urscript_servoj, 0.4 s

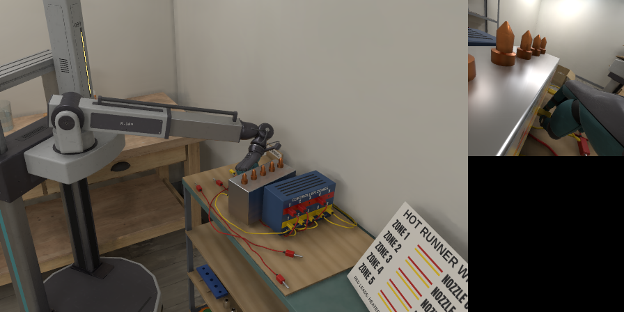R joints -34 80 257 -41 -111 151, 667 237 913, 26 -31 -91, -44 -88 18, 0, tips 14 43 120, 15 64 122, 7 32 70, -8 29 64, -17 31 56. Torso joints 704. Base. Camera 1206 -1182 1884, -35 80 -48, 92 40 1
servoj([-0.5871, 1.3886, 0.257, -0.7221, -1.9396, 2.6404])
rq_move(255)
set_thumb([0.014, 0.043, 0.120])
set_index([0.015, 0.064, 0.122])
set_middle([0.007, 0.032, 0.070])
set_ring([-0.008, 0.029, 0.064])
set_little([-0.017, 0.031, 0.056])
set_torso([0.704])
set_base([0.000, 0.000, 0.0000])

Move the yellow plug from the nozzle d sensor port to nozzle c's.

servoj([-0.5968, 1.3884, 0.250, -0.7213, -1.9395, 2.6461])
rq_move(254)
set_thumb([0.024, 0.074, 0.100])
set_index([0.026, 0.019, 0.098])
set_middle([0.007, 0.032, 0.069])
set_ring([-0.008, 0.029, 0.063])
set_little([-0.017, 0.031, 0.057])
set_base([0.000, 0.000, -0.0006])
